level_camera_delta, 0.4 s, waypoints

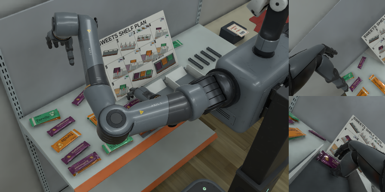R -8 1160 1053, -33 88 35, -59 -48 65, 41, tips 17 17 124, 26 75 125, 6 75 125, -13 41 60. L -263 796 960, -1 100 1, 52 1 -85, 96, tips 17 13 122, 29 -106 123, 6 -107 125, -18 -107 121. Base. Camera 1194, 2 73 69, 100 -3 0

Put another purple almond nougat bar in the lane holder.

R502500498500500500501t500500500i501501500m500501500r500499506 L500500500t500500500 B500500500
